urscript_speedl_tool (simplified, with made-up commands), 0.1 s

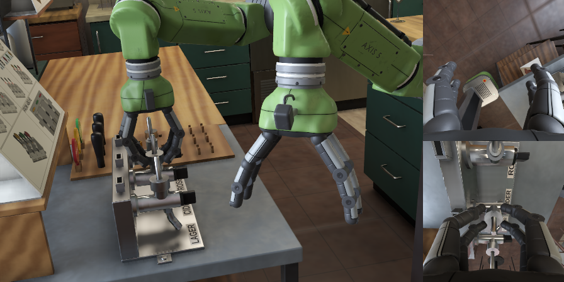R -134 376 871, 0 100 0, 97 0 23, 25, tips 18 -21 147, 18 20 146, -18 21 147, -18 -21 147. L 84 333 587, -8 98 -18, -92 0 39, 126, tips 18 74 147, 18 -74 147, -18 -74 147, -18 74 147. Base. Camera 501, -3 38 92, 100 7 0

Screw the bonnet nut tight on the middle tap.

right: speedl(in_tool([0.000, 0.000, 0.000, 0.00, 0.01, -2.00]), a=5)
right: rq_move(203)
right: set_thumb([0.000, 0.000, 0.000])
right: set_index([0.000, 0.000, 0.000])
right: set_middle([0.000, 0.000, 0.000])
right: set_ring([0.000, 0.000, 0.000])
left: speedl(in_tool([0.000, 0.000, 0.000, 0.00, 0.00, 0.00]), a=5)
left: rq_move(0)
left: set_thumb([0.000, 0.000, 0.000])
left: set_index([0.000, 0.000, 0.000])
left: set_middle([0.000, 0.000, 0.000])
left: set_ring([0.000, 0.000, 0.000])
set_base([0.000, 0.000, 0.00])
